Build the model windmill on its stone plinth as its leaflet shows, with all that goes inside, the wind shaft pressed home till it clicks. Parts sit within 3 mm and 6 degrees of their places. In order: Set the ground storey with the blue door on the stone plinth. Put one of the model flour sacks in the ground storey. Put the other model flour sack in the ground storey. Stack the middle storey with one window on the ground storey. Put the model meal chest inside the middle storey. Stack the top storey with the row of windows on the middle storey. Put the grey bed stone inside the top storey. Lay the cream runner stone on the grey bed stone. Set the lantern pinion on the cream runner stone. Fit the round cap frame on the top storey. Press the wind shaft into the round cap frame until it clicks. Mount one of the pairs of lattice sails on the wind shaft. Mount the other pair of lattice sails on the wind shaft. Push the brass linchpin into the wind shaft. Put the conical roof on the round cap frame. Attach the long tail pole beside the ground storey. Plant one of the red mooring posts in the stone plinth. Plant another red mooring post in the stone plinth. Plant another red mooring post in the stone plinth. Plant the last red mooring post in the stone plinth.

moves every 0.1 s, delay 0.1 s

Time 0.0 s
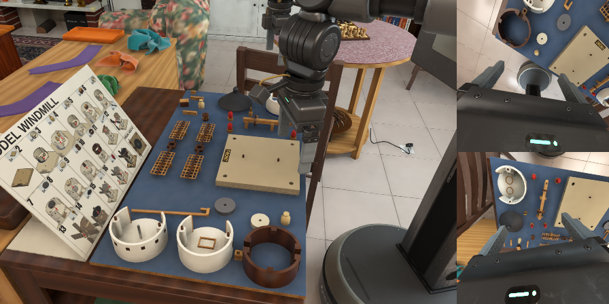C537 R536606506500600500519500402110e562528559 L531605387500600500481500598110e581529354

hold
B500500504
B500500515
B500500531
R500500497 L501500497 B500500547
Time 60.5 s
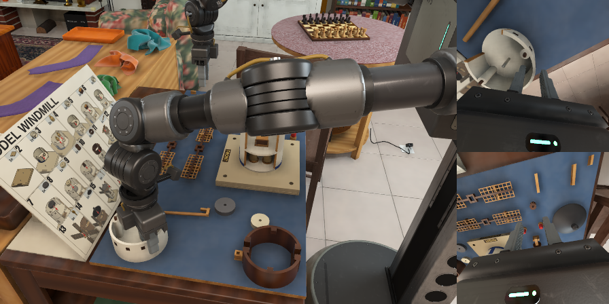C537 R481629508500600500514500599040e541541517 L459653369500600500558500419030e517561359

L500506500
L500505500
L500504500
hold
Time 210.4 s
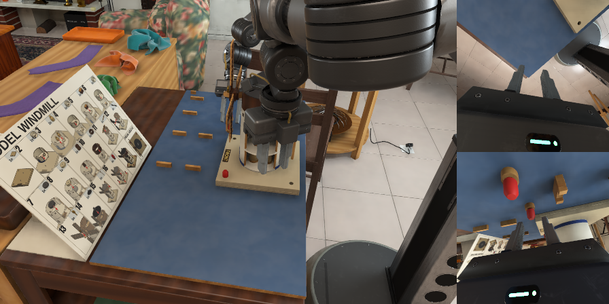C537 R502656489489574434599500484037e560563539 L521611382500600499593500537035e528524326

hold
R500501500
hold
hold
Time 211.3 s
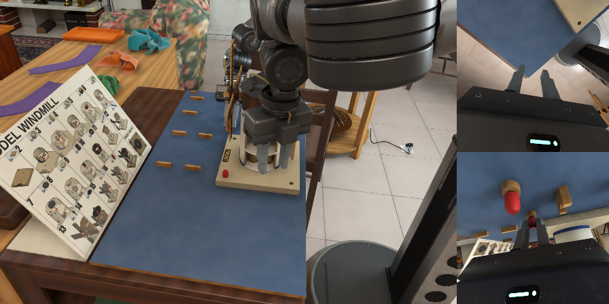C537 R502658489489574434599500484014e560564538 L521611382500600500593500537035e528524326

hold
R500494500
R500485500
R501477492
R505475478
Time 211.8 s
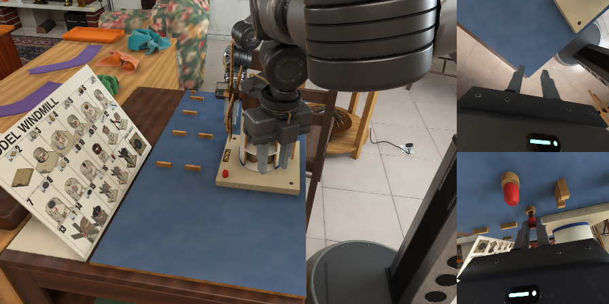C537 R502655489489574434599500484014e560562541 L521611382500600500593500537035e528524326

R508478465
R508486462500499499500e495495496
R507496467e495498491
R505505476
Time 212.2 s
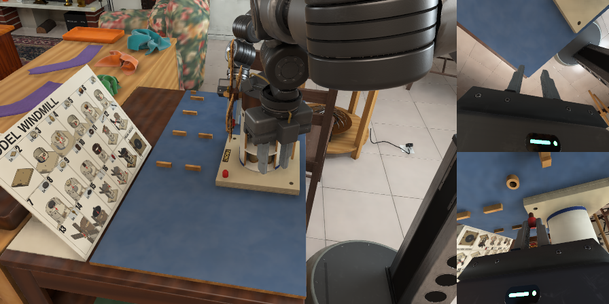C537 R505647474490574434599499485014e559558542 L521611382500600500593500537035e528524326

R502509488
R501509495
R501506500
hold
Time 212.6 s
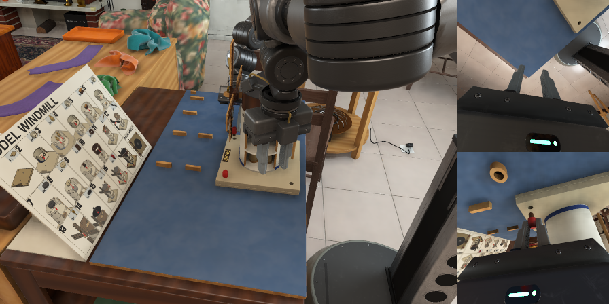C537 R505650471490574434599499485014e558560539 L521611382500600499593500537035e528524326

hold
hold
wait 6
R500500501500500501500
R501500503
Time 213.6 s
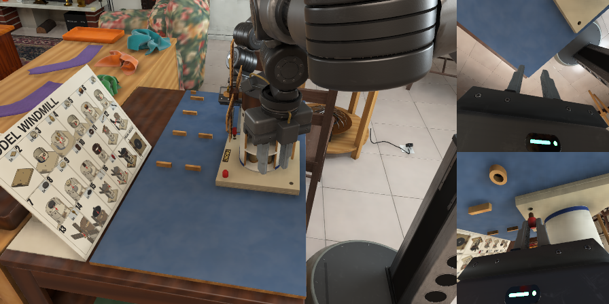C537 R505651471490574434599499485014e559560539 L521611382500600500593500537035e528524326

R501501503
R501503502
R500504500
R500505500
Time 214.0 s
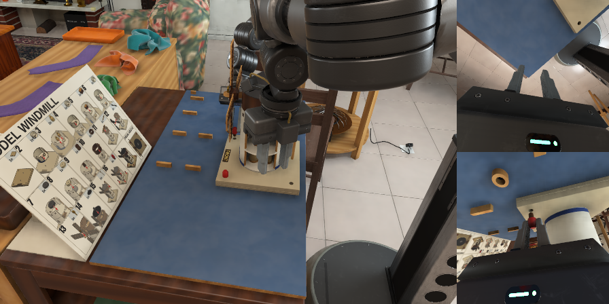C537 R505652472490574434599500485014e559561540 L521611382500600499593500537035e528524326

R500506500
R501506500
R501506500
R501508500
